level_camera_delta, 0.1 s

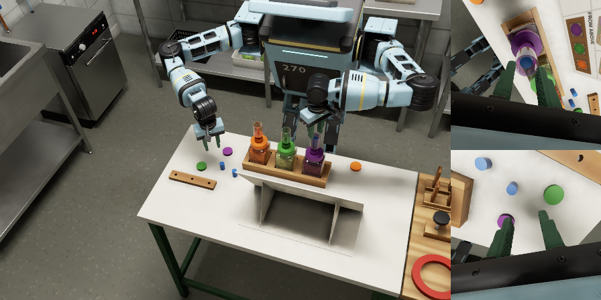R -195 1290 1180, 0 100 0, -97 0 -25, 37. L 195 1165 1095, 0 100 0, -85 0 -52, 30. Base. Camera 1410, -8 74 66, 99 11 0

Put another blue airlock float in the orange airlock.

R517515486500500500500 L509488499500500500500 B500500500
